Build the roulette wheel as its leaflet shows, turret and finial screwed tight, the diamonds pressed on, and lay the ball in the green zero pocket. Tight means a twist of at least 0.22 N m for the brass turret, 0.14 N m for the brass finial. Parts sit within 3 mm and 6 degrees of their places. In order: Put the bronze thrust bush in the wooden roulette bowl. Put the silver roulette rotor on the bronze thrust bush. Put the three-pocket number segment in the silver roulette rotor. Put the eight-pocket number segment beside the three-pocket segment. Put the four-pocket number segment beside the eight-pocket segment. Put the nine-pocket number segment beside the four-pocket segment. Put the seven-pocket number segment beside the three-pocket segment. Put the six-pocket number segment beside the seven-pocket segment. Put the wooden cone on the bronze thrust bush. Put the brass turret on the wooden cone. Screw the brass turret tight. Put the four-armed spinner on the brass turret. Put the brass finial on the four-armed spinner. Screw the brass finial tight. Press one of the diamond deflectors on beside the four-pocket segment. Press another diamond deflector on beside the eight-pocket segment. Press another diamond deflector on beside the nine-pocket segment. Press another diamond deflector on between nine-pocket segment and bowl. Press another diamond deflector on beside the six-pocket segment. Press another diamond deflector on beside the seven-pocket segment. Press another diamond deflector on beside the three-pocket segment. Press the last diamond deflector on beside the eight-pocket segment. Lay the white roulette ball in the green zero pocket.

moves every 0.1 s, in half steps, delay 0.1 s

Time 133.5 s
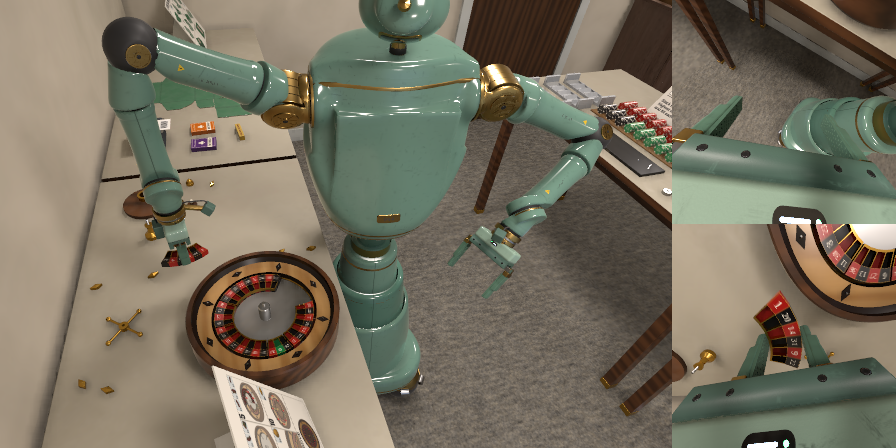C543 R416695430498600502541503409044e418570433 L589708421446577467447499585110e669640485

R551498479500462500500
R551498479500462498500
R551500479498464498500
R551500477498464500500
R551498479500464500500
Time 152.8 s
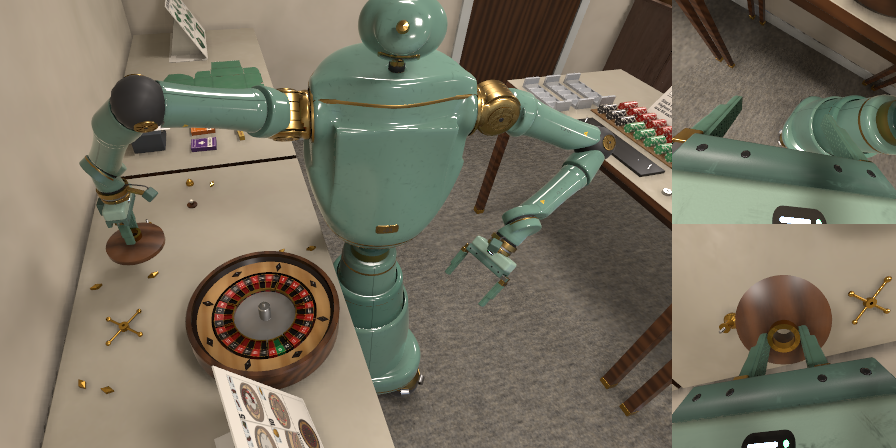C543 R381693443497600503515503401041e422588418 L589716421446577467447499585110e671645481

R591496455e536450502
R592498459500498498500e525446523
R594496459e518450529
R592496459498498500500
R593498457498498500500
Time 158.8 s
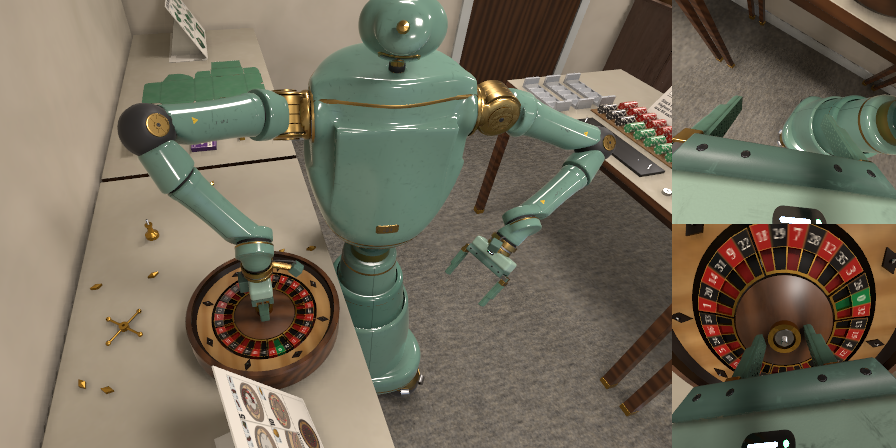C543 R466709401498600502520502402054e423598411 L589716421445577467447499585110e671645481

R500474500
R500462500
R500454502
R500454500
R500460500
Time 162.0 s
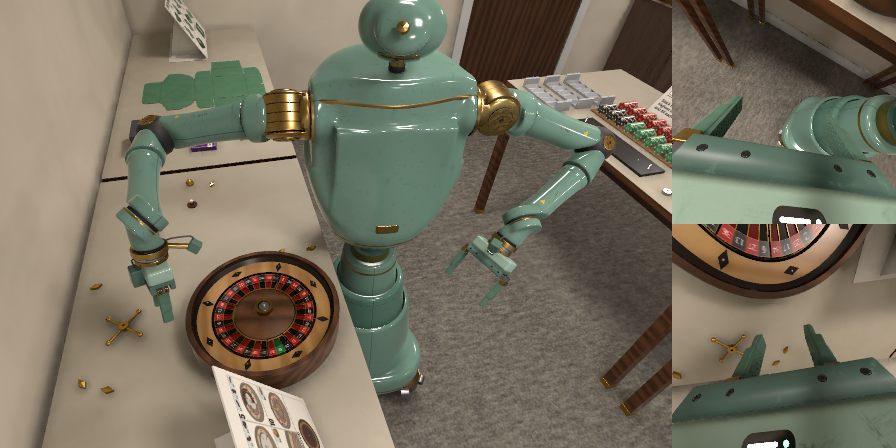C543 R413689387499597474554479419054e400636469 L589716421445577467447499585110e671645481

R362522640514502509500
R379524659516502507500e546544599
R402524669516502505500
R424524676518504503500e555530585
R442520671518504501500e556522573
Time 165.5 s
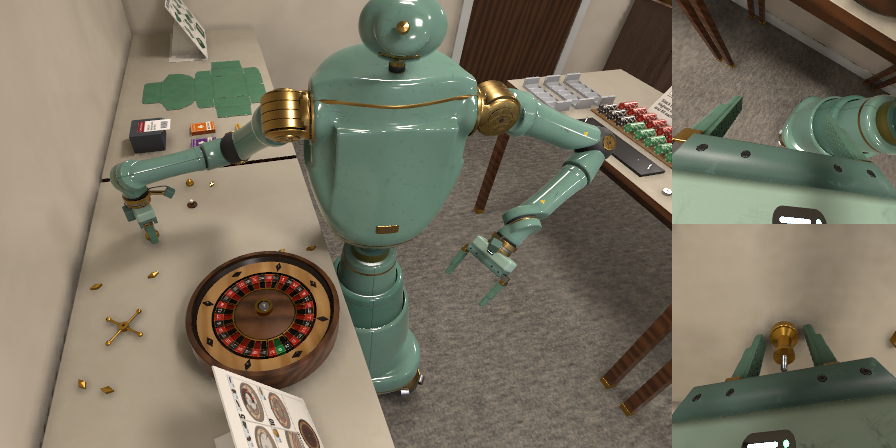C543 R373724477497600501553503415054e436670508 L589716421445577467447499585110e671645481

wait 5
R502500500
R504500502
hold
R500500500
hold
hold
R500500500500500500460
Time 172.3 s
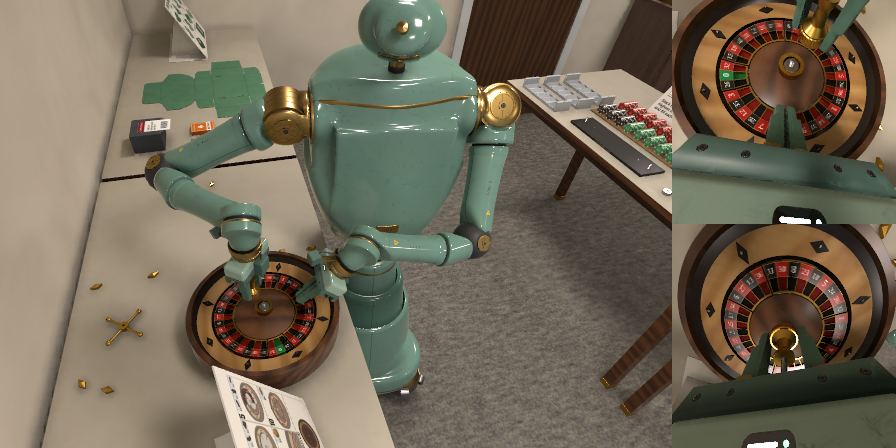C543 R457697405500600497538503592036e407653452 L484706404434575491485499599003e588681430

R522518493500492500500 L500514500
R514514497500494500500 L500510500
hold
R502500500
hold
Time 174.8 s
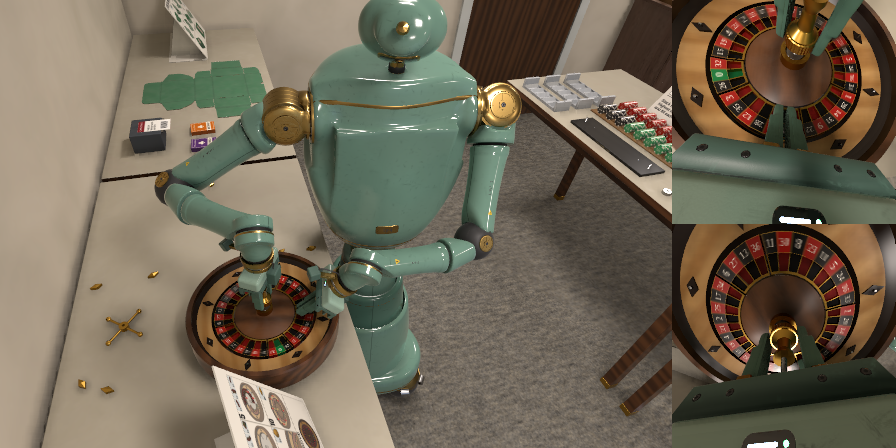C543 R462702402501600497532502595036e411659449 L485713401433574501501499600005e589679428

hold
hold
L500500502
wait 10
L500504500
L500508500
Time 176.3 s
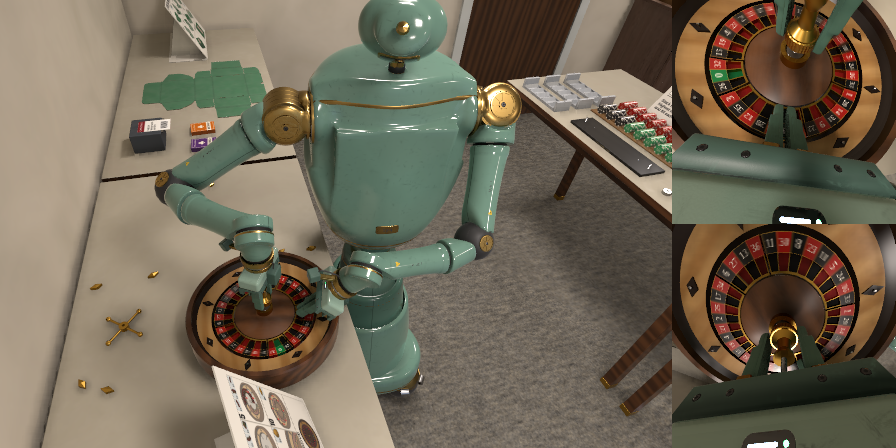C543 R462702402501600497532502595036e411659449 L485714401433574503503499600005e588679427

L500510500498500500500
L500508502
L502506502
hold
hold
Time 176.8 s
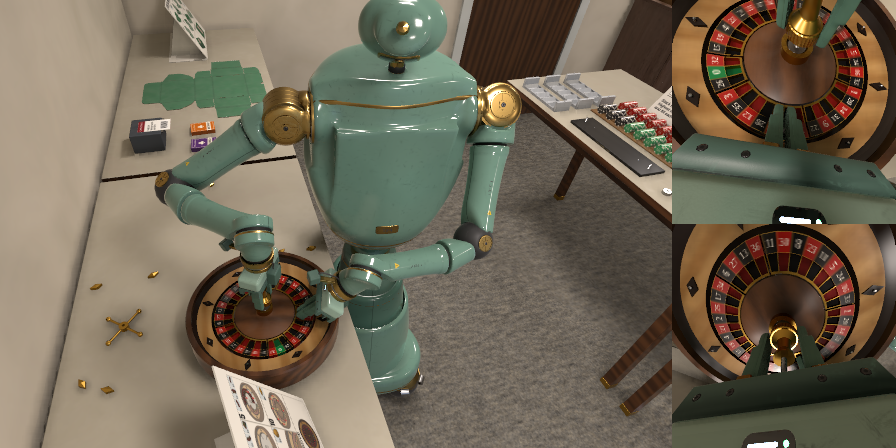C543 R462702402501600497532502595036e411659449 L485716401433574502503500600005e588679428

L500500500
hold
hold
hold
hold
L500498500500500498495
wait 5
R500500500498498500500
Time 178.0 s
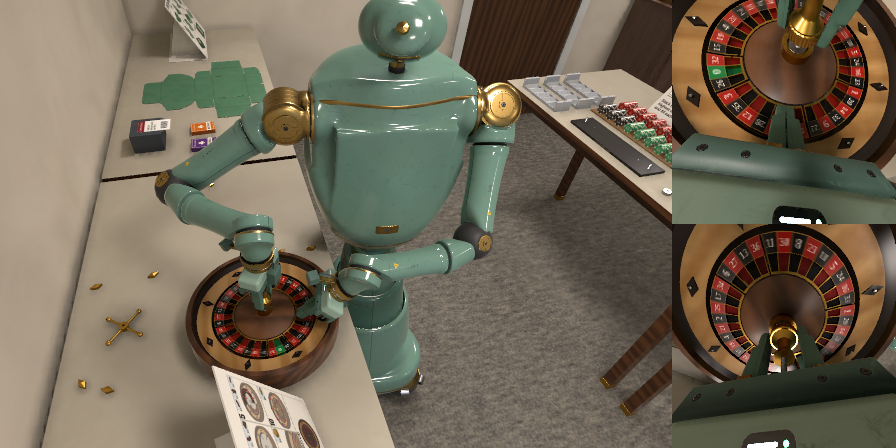C543 R462702402501600497532502595036e411659449 L485716401434575502503500600000e588679427

R498502500
R498502500
R500504500
R502506500
R502506500
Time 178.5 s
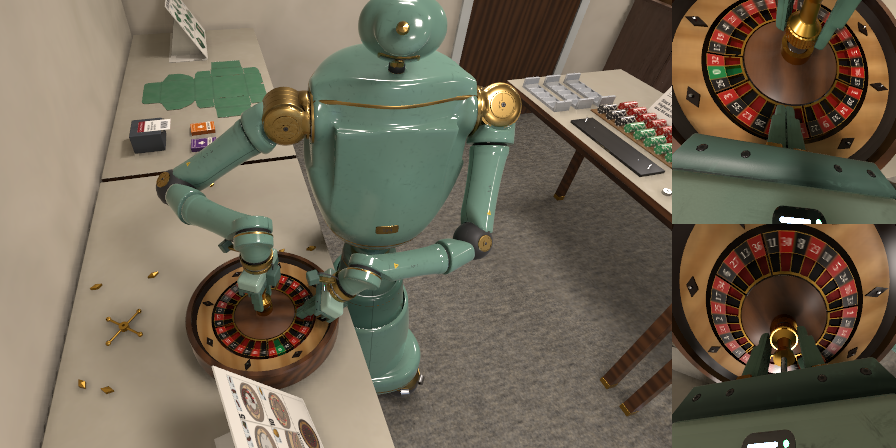C543 R462703402501600497531503595036e411660450 L485716401434575502503500600000e588679427

hold
hold
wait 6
R500500500e506508504
R500502500
hold
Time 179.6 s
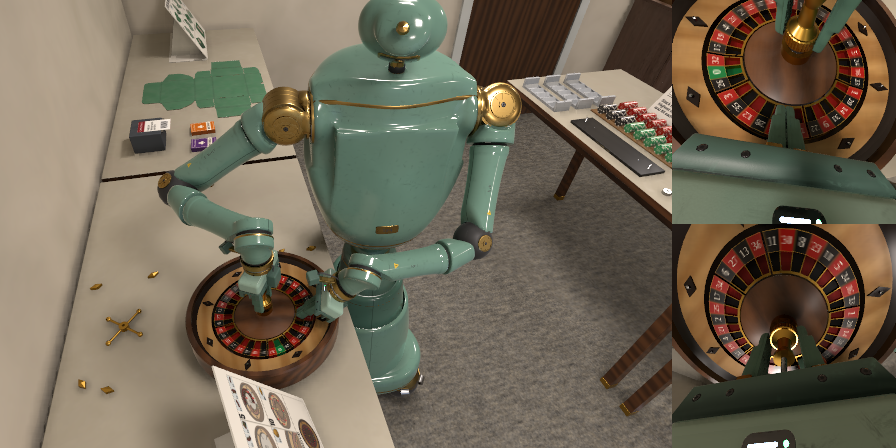C543 R462704402501600497531503595036e412662451 L485716401434575502503500600000e588679427

hold
hold
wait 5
R500500502
R500502502
R502502500
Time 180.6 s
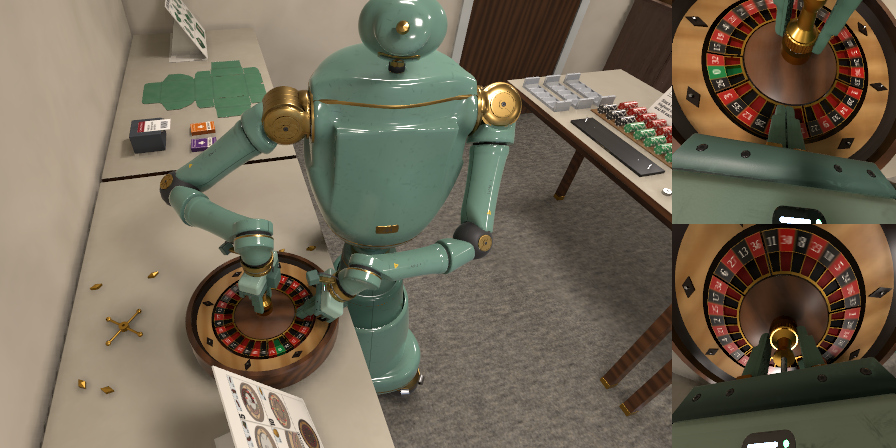C543 R462704402501600497531503595036e413662451 L485716401434575502503500600000e588679428

R502504500
hold
hold
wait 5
R502504502500524500500
R502504500500548500500
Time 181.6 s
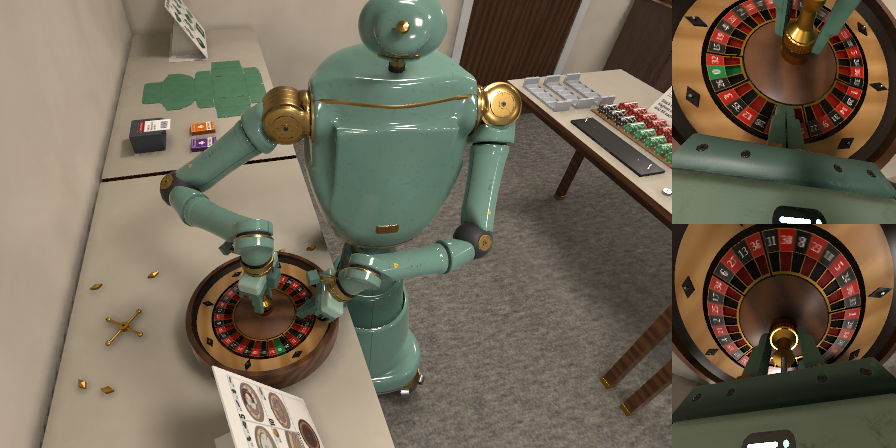C543 R462704402501600497531503595036e413662451 L485716401434575502503500600000e588679428

R502504500500570500500e498496500
R502504502498584500500
R502504502498592500500
R500504500500594500500e496496498
R500504500500594500500
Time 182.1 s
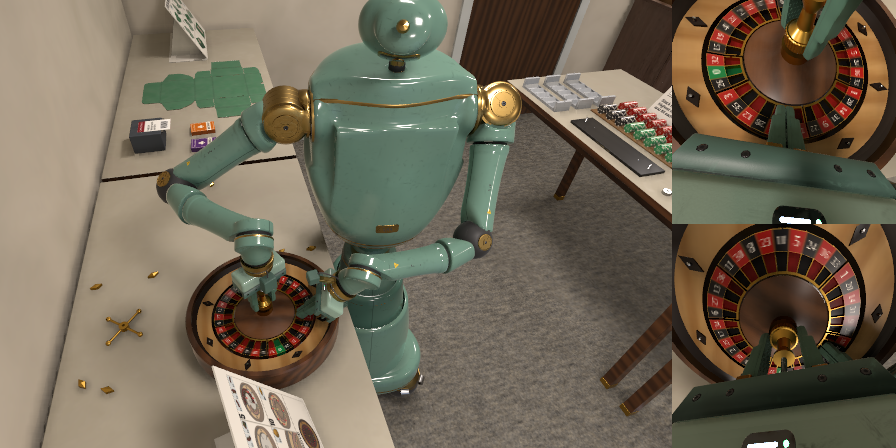C543 R463704403499600496577503564036e411659450 L485716401434575502503500600000e588679428

R502504502500592500500
R502504502500592500500e498496498
R502504502500592500500
R500504502500592500500
R500504502500594500500e498496498
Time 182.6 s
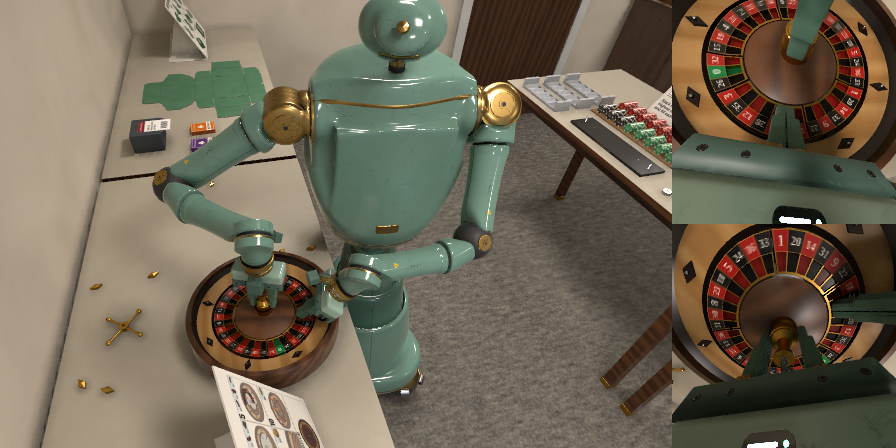C543 R465704403497600499597503475036e410657449 L485716401434575502503500600000e588679428

R500504502500594500500
R500502502500592500500
R500502502500592500500e500496496
R500502502500594500500
R500502502500594500500
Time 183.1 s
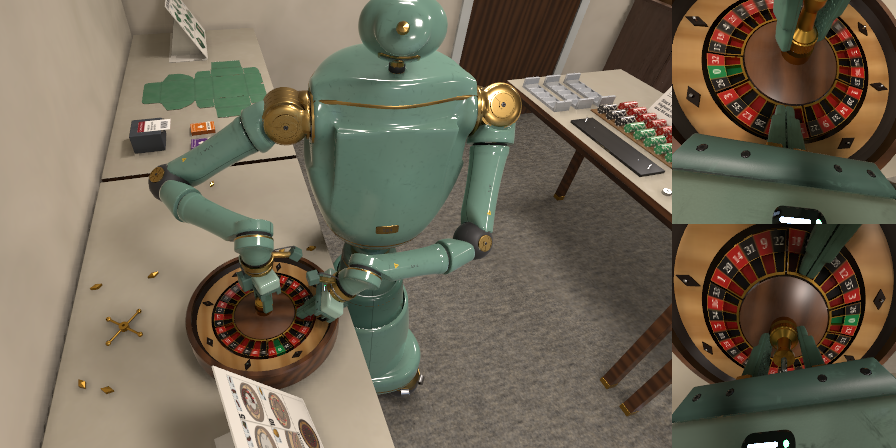C543 R466705402497600501544503410036e409655448 L485716401434575502503500600000e588679427

R500502502500592500500e500496498
R500502502502592500500
R500502502500592500500 L500500502
R500502502500592500500
R500502502502592500500e500500500
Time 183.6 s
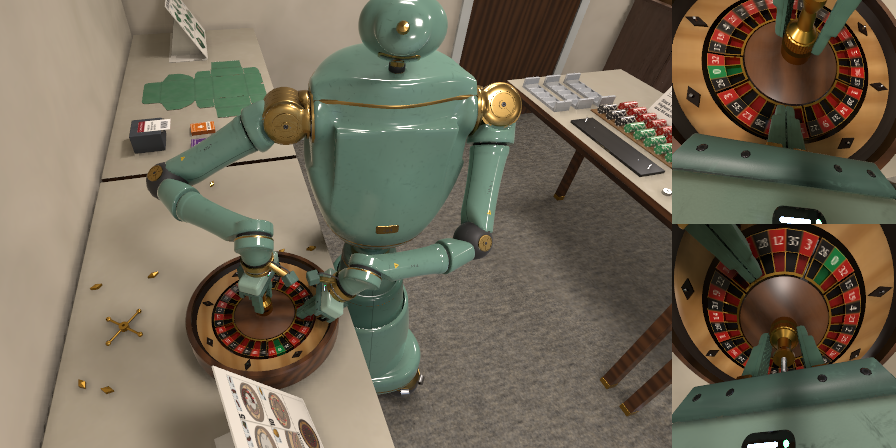C543 R466705400499600503468503405036e408653447 L485716401434575502503500600000e588679428

R500502502500592500500
R500502502500592500500
R500502502500592500500
R500502502500592500500e500500500
R500502502500592500500
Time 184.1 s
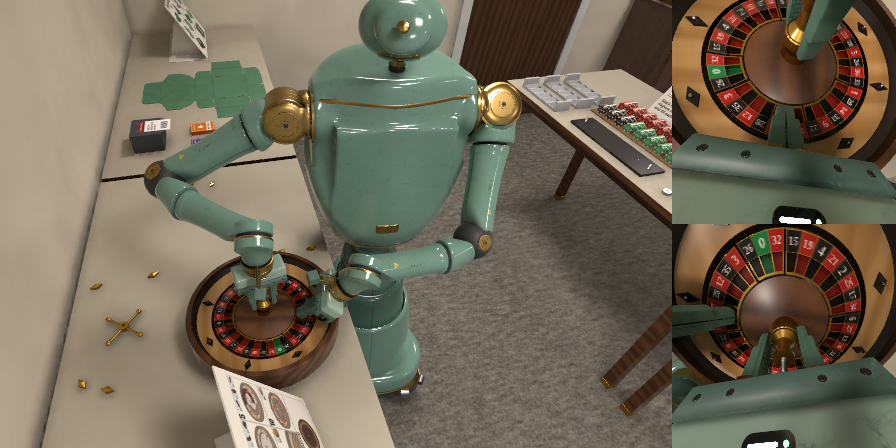C543 R464705399502600502404503471036e408651446 L485716401434575502503500600000e588679428

R500502502500592500500
R500502502500592500500
R500502502500592500500e500500502
R500502502500592500500
R500502502500590500500
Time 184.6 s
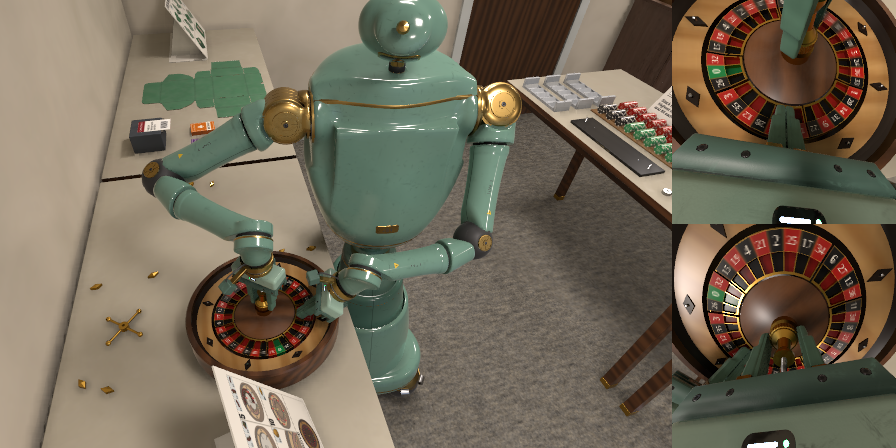C543 R463705399503600500416503554036e407650446 L485716401434575502503500600000e588679428

R502502502500576500500
R502502502500558500500
R502502502500534500500
hold
hold
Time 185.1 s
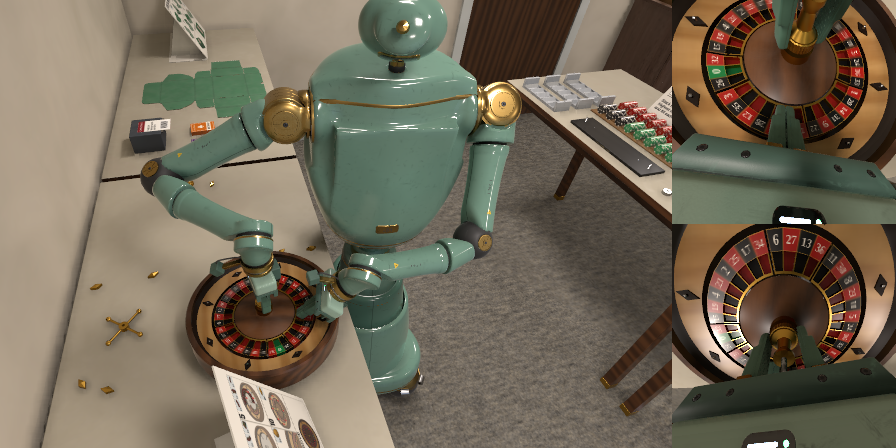C543 R462705400503600498462503593036e407649446 L485716401434575502503500600000e588679428

hold
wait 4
R502502502500500500514
R502502502500500500511
hold
R500500500
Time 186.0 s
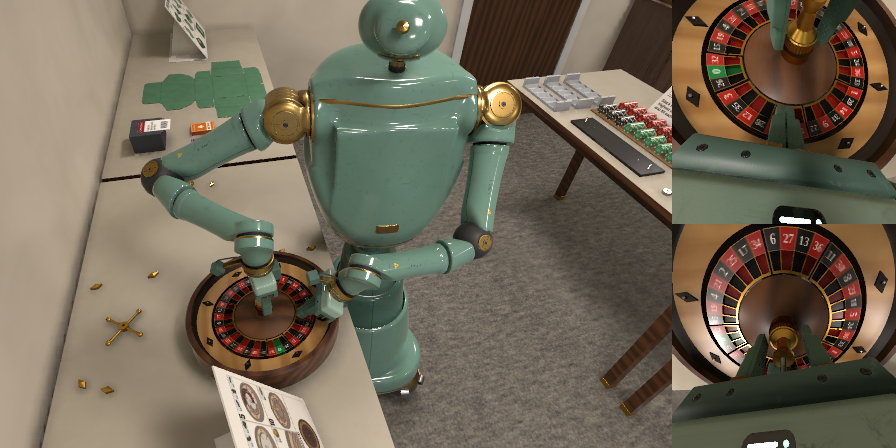C543 R462705401503600498463503593047e407649446 L485716401434575502503500600000e588679428

R500498500
hold
R500498500500496500500
R500498500500476500500
R500498502500450500500e502506504
R500500502500422500500
R500500502500404500500
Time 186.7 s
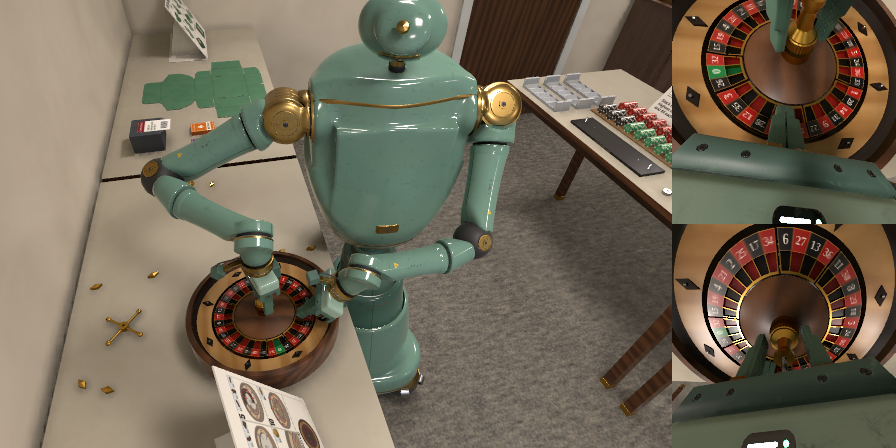C543 R462705400503600499446503584047e407650446 L485716401434575502503500600000e588679428

R500498500500396500500e502506502
R500498500500394500500
R500500500500394500500
R500500500500394500500e504510502
R500500502500394500500
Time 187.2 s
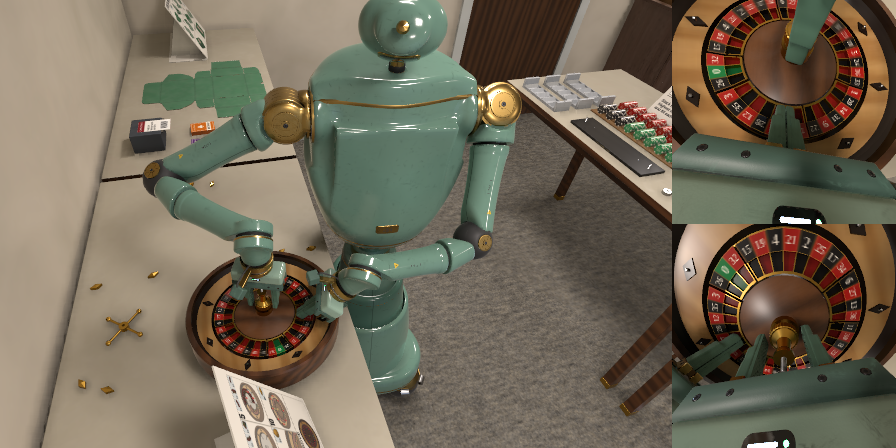C543 R464705399503600502400503505047e407651446 L485716401434575502503500600000e588679428

R500500502500394500500
R500500500500394500500e504510502
R502500500500394500500
R502498502500392500500
R500498500500394500500e504508504
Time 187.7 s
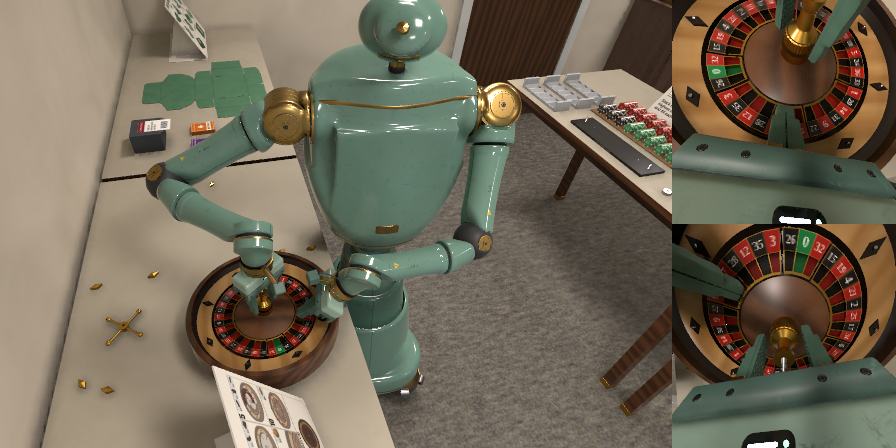C543 R466705400501600504442503419047e408653447 L485716401434575502503500600000e588679427

R498500500500394500500
R500500500498394500500
R500500500498394500500e504512504
R500500502500394500500
R500500502500394500500e506512504
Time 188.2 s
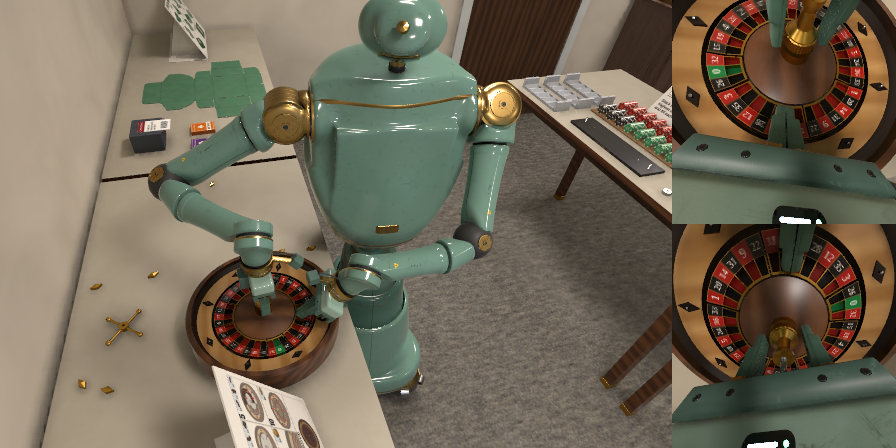C543 R466705402498600502537503407047e409655448 L485716401434575502503500600000e588679428

R500498500498394500500
R502498502498394500500e506512506
R502498502500394500500
R500500500500394502500e508512504
R500500500500394500500
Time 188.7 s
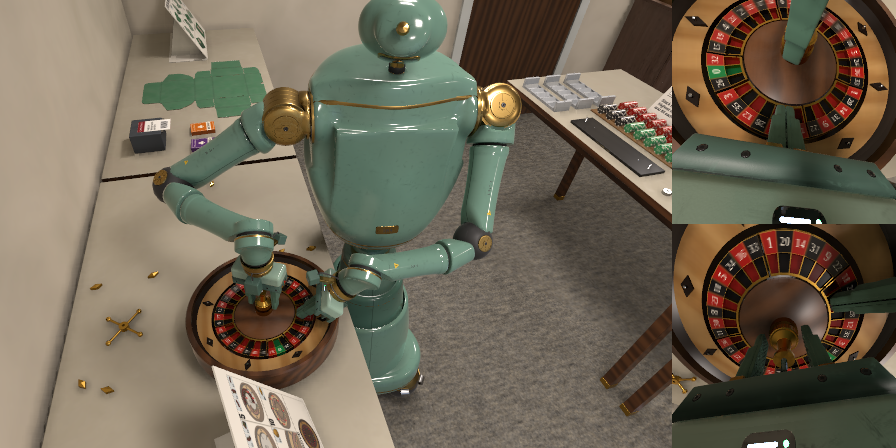C543 R465705403497600499596502471047e410658449 L485716401434575502503500600000e588679427

R500500500500394500500e508512506
R500500500500394500500
R500498500500394500500e508514508
R500498502500396500500
R500500502500410500500
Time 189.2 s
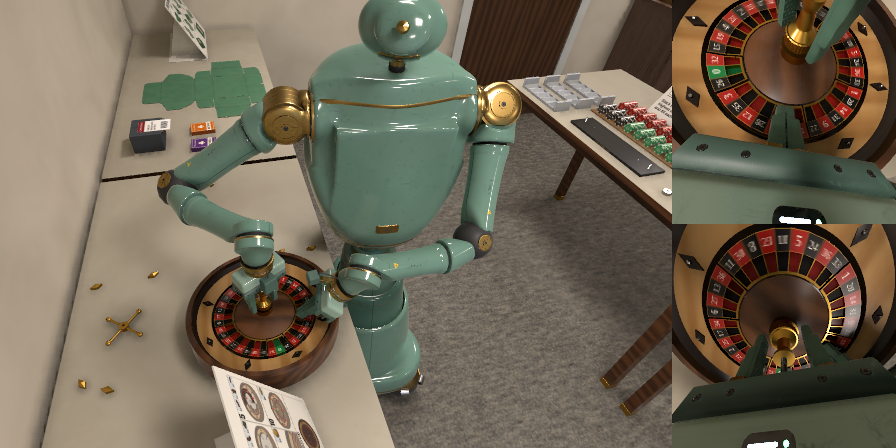C543 R463705403499600497569503572047e412661451 L485716401434575502503500600000e588679428

R500500500500428500500e506514504
R500500500500458500500
hold
R500498500500498500500
hold
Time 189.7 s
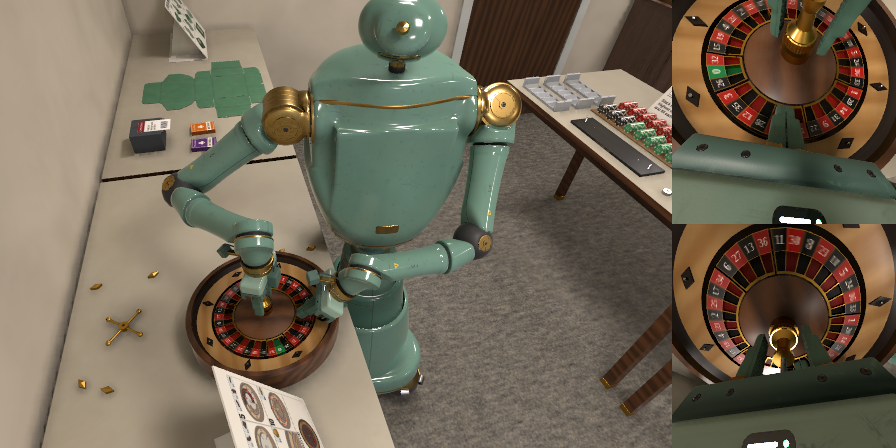C543 R462705402501600497523503597047e413664452 L485716401434575502503500600000e588679428

hold
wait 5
R500500502500500500460
R500500502500500500460
R500500502500500500463
hold
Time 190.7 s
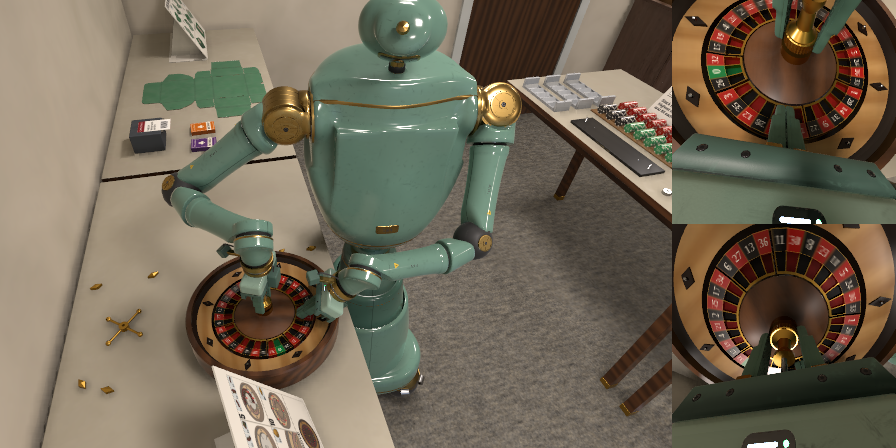C543 R462705402501600497523503597037e413664452 L485716401434575502503500600000e588679428

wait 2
R502500500500502500500
R502500500500520500500
R500500502500542500500
R500500502500564500500e496492500
R500500502500582500500
R500500500500592500500e494490496
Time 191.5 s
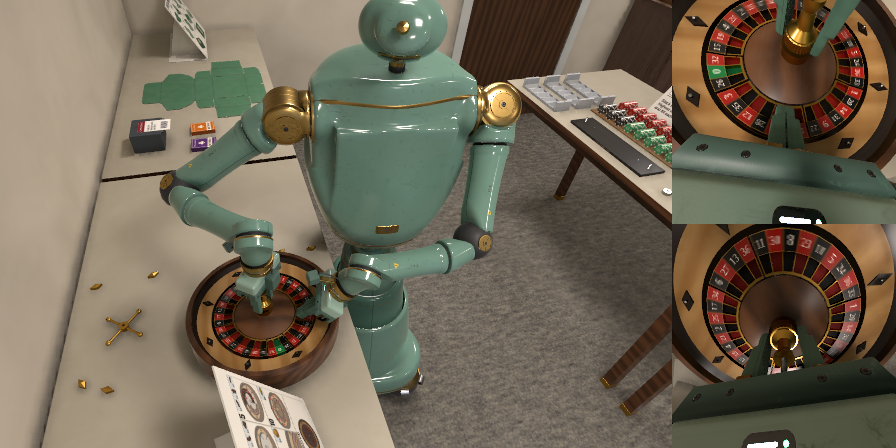C543 R462705402500600497550503587037e413662451 L485716401434575502503500600000e588679428

R502500500500592500500
R502500500500594500500e494492496
R500500500500594500500
R500500500500594500500e496492496
R500500500500592500500
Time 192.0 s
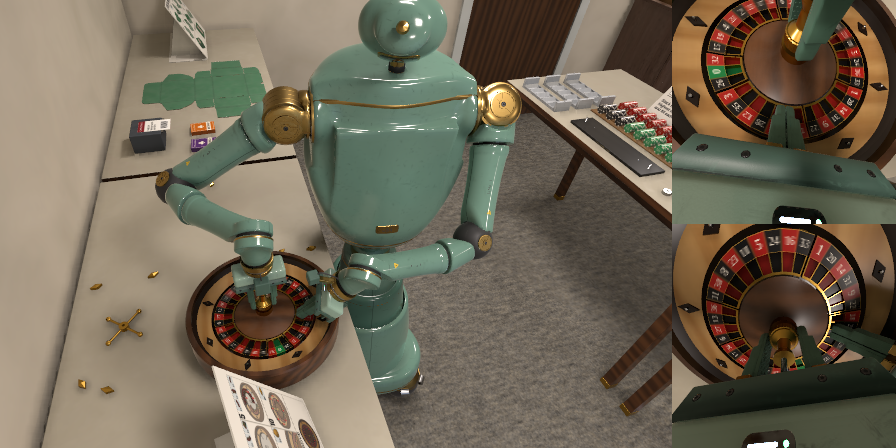C543 R464705403498600498598503518037e411659450 L485716401434575502503500600000e588679428

R500500500500592500500
R500500500500592500500e498494496
R500500500500594500500
R500500500500594500500
R500500500500592500500e498494496
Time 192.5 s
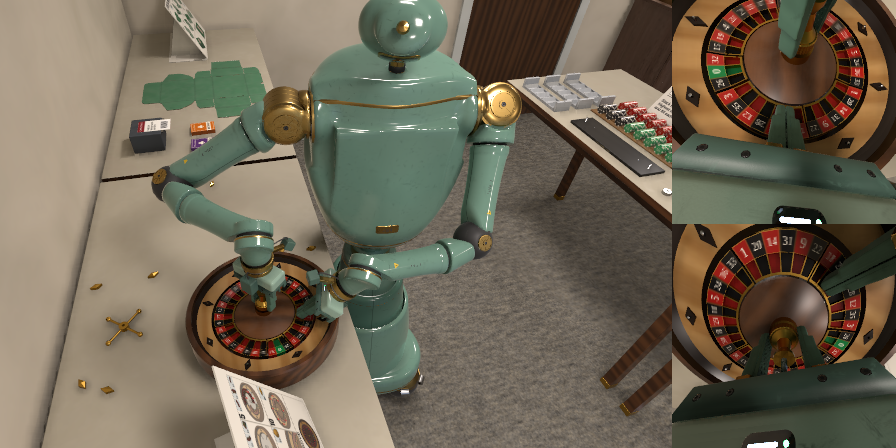C543 R466705403497600500577503436037e410657449 L485716401434575502503500600000e588679428

R500500500500592500500
R500500502500592500500
R500500502500594500500e498494496
R500500502502594500500
R500500502502592500500
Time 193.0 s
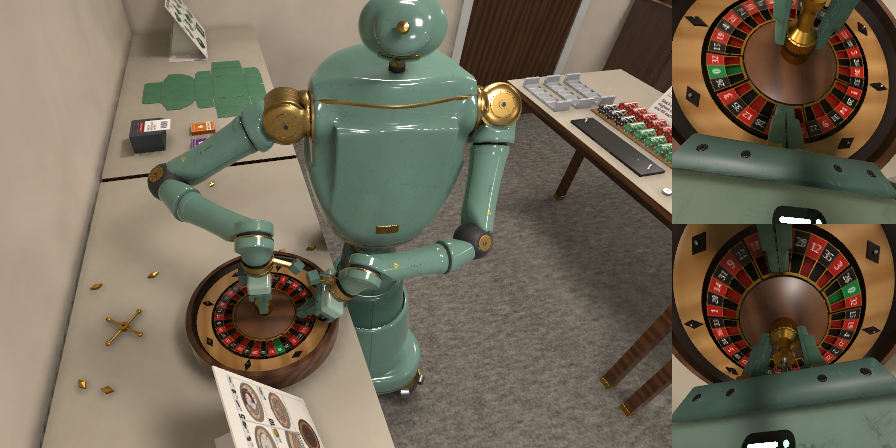C543 R466705401498600502500502400037e409654448 L485716401434575502503500600000e588679428

R500500502500594500500e498496498
R500500502500594500500
R500500502500592500500
R500500502500592500500e500494498
R500500502500594500500
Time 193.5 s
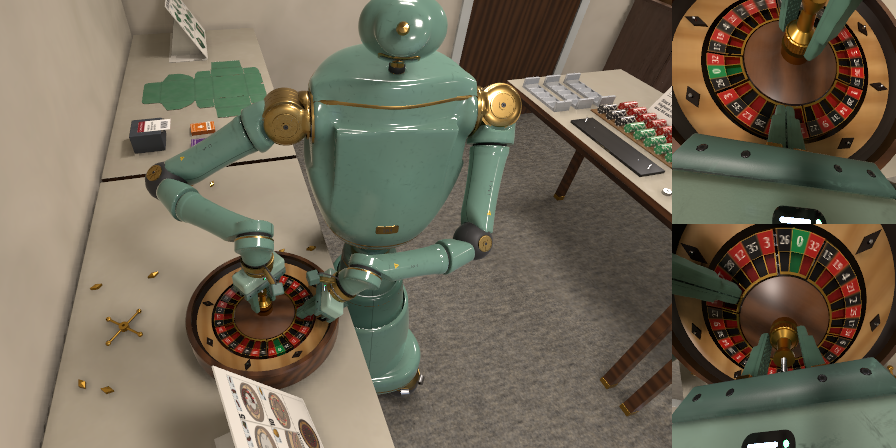C543 R465705399501600503424502435037e408653447 L485716401434575502503500600000e588679427

R500500502500594500500
R500500502500592500500e498498498
R502500502500592498500
R502500502500592500500
R502500502500594500500e500496500
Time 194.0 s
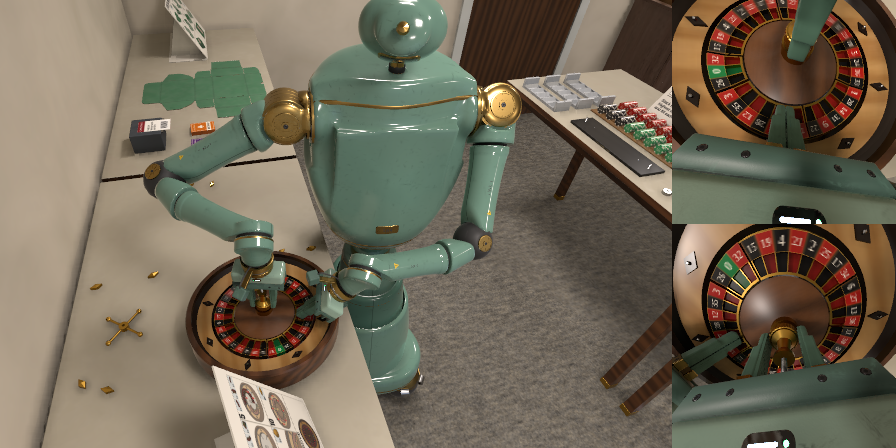C543 R463705399503600501402503517037e407651446 L485716401434575502503500600000e588679427

R500500502500594498500
R500500502500592498500
R502500502500580500500
R502500502500564500500e500504500
R502500502500538500500
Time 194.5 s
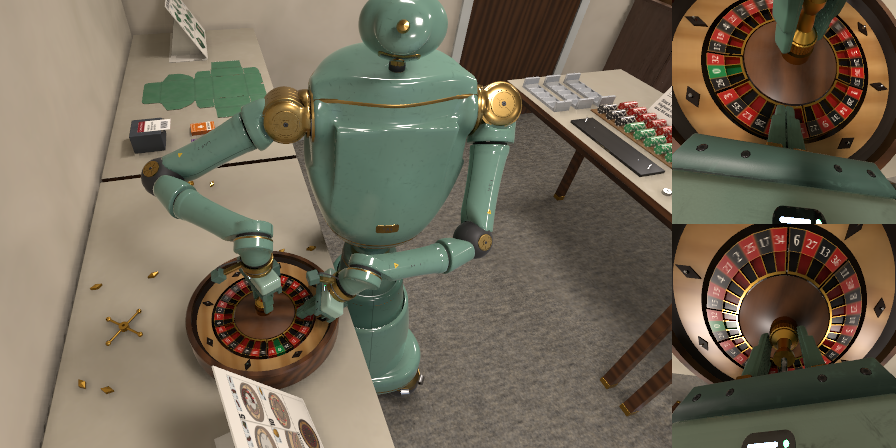C543 R462705400503600499442503581037e407649446 L485716401434575502503500600000e588679428

R502500502500516500500
hold
hold
R502500502500498500514
R502500502500498500510
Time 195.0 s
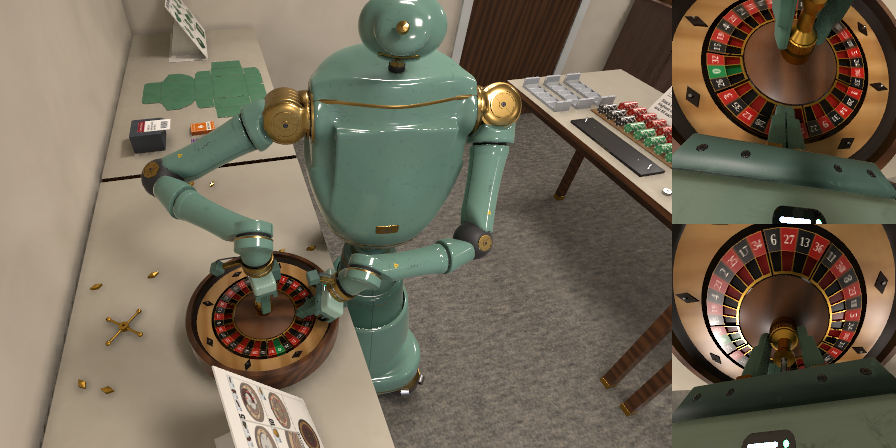C543 R462705400503600498463503593037e407650446 L485716401434575502503500600000e588679428

hold
R500498500
hold
hold
R500500500500490500500
R500500500500466500500
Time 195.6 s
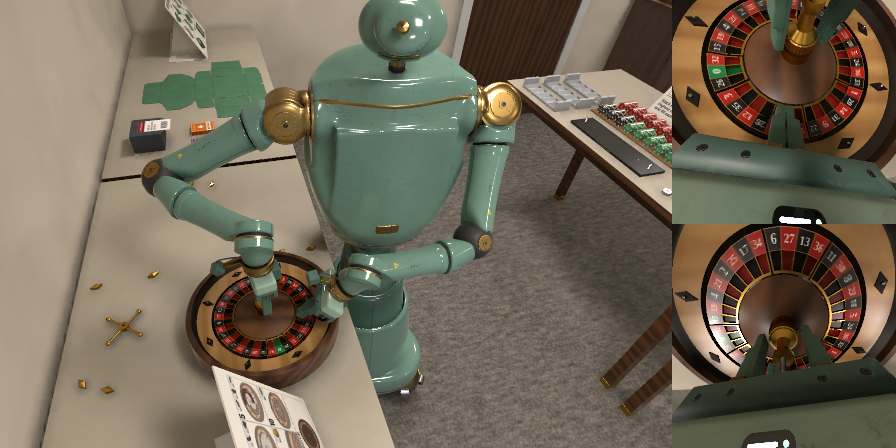C543 R462705401503600498462503592047e407650446 L485716401434575502503500600000e588679428

R500498500500438500500
R500498500500414500500
R500500500500400500500e502508504
R502500502500394500500
R502500502500394500500
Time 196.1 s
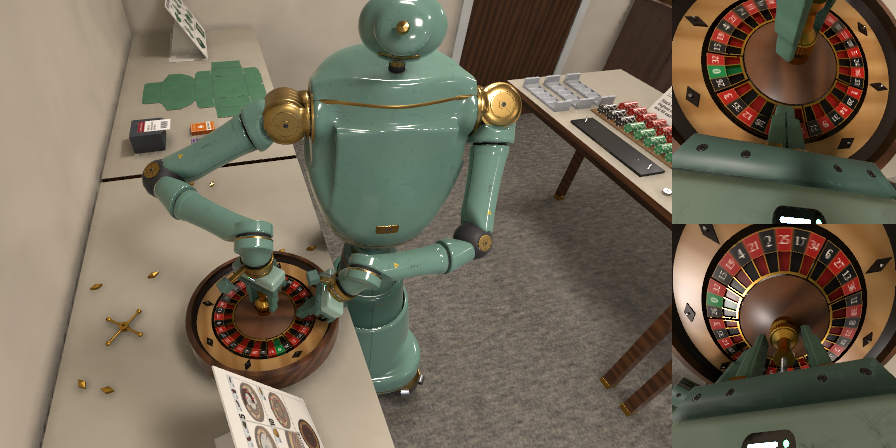C543 R463705399503600500416503554047e407651446 L485716401434575502503500600000e588679428

R500500500500394500500e504508504
R500500500500394500500
R500498502500394500500
R500498502500394500500e502508502
R500500500500394500500
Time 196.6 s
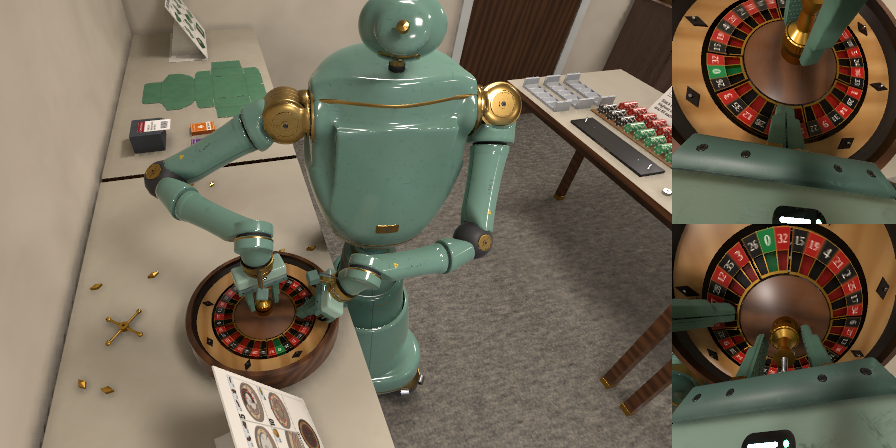C543 R465705399502600503414503449047e408652447 L485716401434575502503500600000e588679428

R500500502500394500500
R500498500500394500500e504508504
R500498500500394500500
R500500500500394500500
R500500500498396500500e504512504
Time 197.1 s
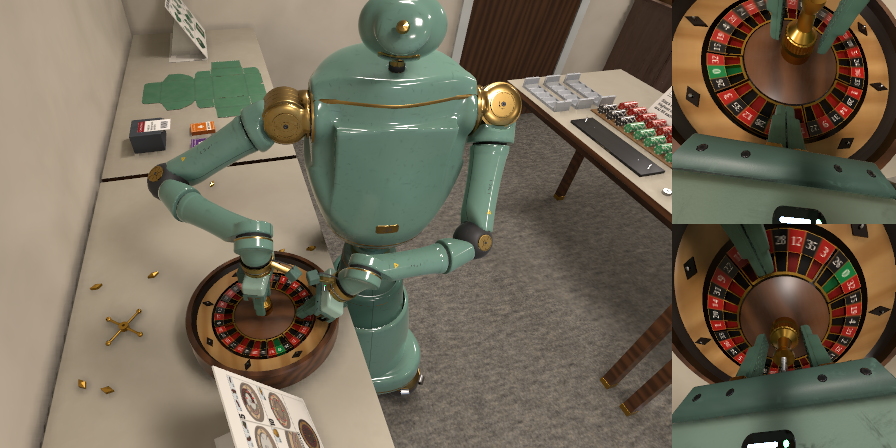C543 R466705401499600503496503400047e409654448 L485716401434575502503500600000e588679428

R500500500498394500500
R500500502500394500500e506510504
R500498502500394502500
R500498502498394500500e506510506
R502498500500394500500
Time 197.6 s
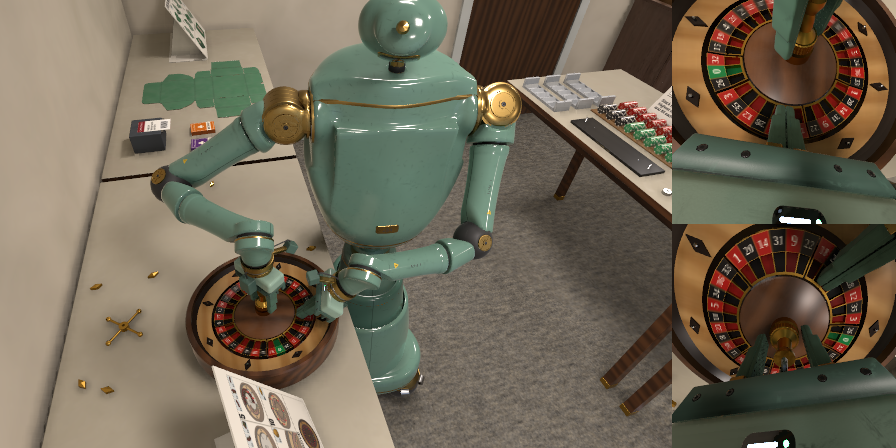C543 R466705403496600500582503443047e410656448 L485716401434575502503500600000e588679428

R500500500500394500500e506512504
R500500500500394500500
R500500502500394500500e506512508
R500498500500394500500
R500500500500394500500e508512508
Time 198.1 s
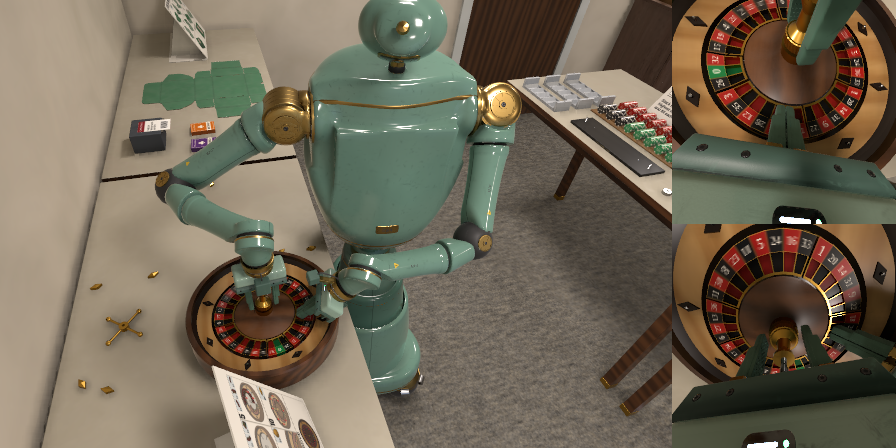C543 R463705403498600497593503537047e411659450 L485716401434575502503500600000e588679428

R500500500500394500500
R500500502500400500500e508514508
R500498500500416500500
R500500500500440500500
R502500500500472500500
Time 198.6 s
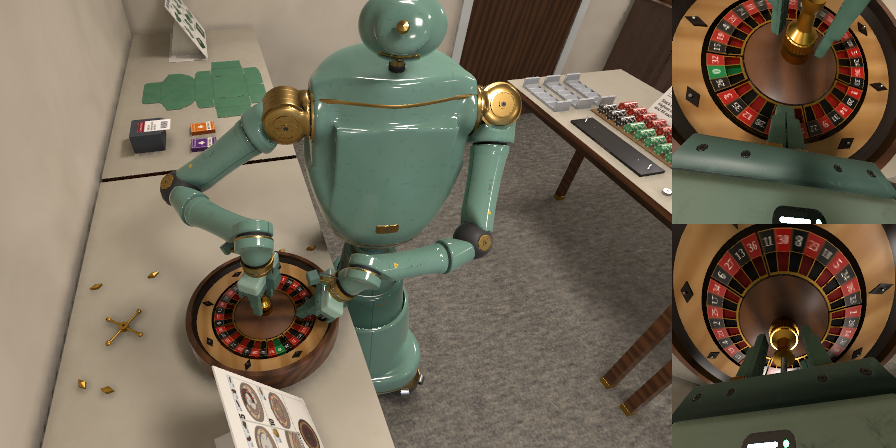C543 R462705402501600497530503595047e413662451 L485716401434575502503500600000e588679428

hold
R500498502500500500500
hold
hold
R500500500500500500460
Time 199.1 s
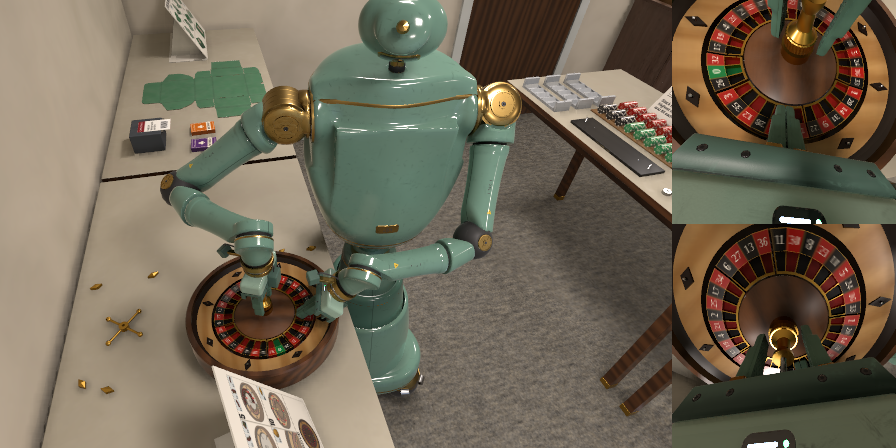C543 R462705402501600497523503597047e413663452 L485716401434575502503500600000e588679428

R500500500500500500460
R502500500500500500460
R502500500500500500490
R502500500500500500490
R502500502500500500490
R502500502500508500500
R502500502500530500500e500502502
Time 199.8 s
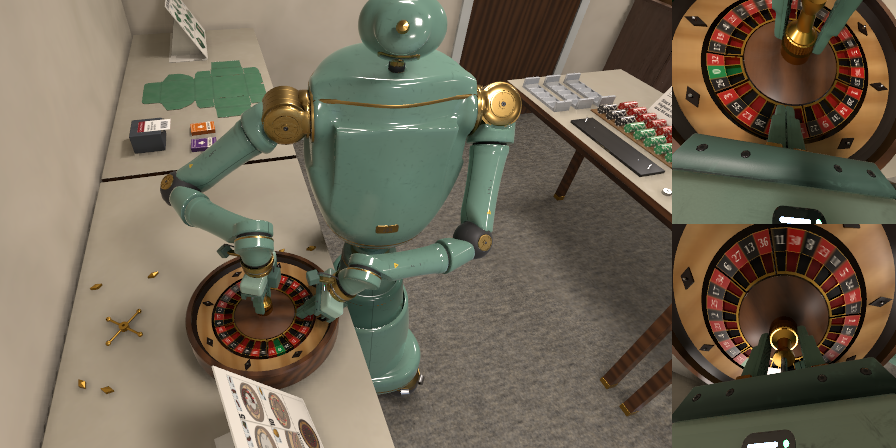C543 R462705402501600497523503597037e413663451 L485716401434575502503500600000e588679428

R502500500500556500500
R502500500500576500500
R502500500500588500500e494492498
R502500500500592500500
R502500500498594500500e494492498
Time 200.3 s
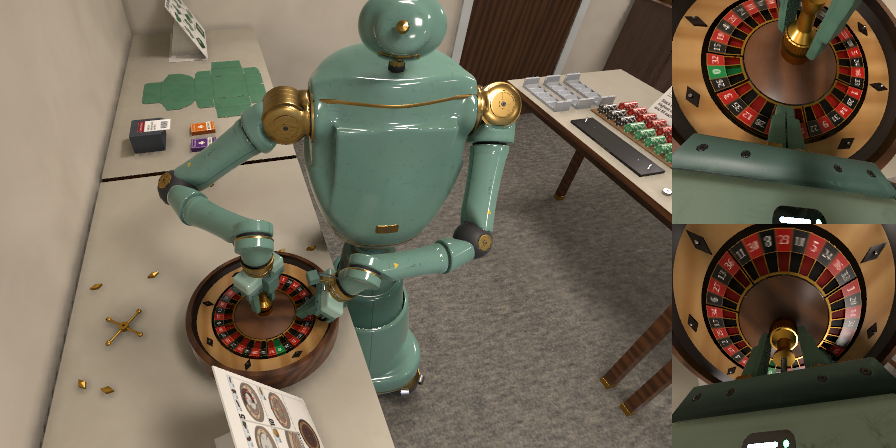C543 R462705403499600497570503572037e412661451 L485716401434575502503500600000e588679428

R500500500498594500500
R500500500500594500500e496492498
R500500500500594500500
R500500500500592500500
R500500500500594500500e496494494
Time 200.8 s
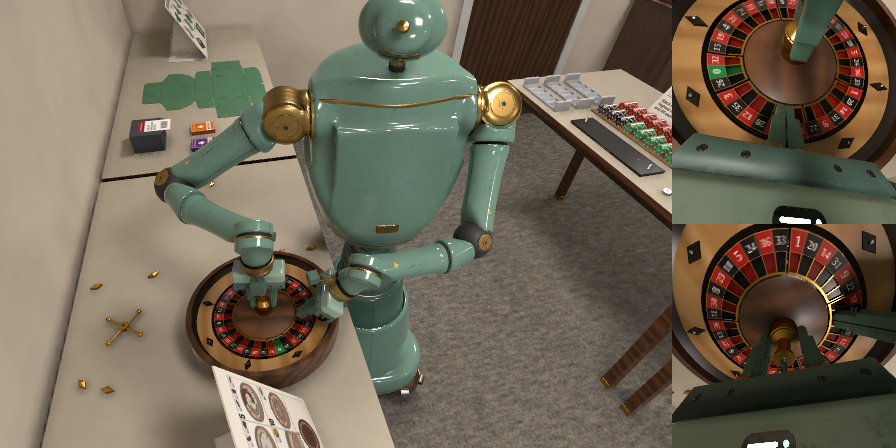C543 R464705403497600498600503492037e411658450 L485716401434575502503500600000e588679428

R500500500500594500500
R500500500500592500500
R500498500500594500500e498494496
R500498500500594500500
R500498500500592500500
